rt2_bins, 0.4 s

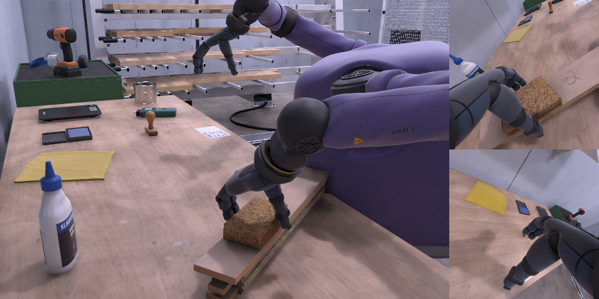R 478 52 234, 0 0 -100, 100 0 0, 83, tips 17 -11 104, 26 92 107, 7 92 107. L 217 508 77, -8 -21 -98, -99 14 5, 79, tips 16 8 105, 26 -87 106, 7 -87 106. Camera 45 1075 389, 35 -88 -32, -93 -37 0

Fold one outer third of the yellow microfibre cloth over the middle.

0 128 128 128 128 128 128 0 128 128 128 128 128 128 128 128 128 128 128 154 128 128 128 0 128 128 128 128 128 128 128 128 128
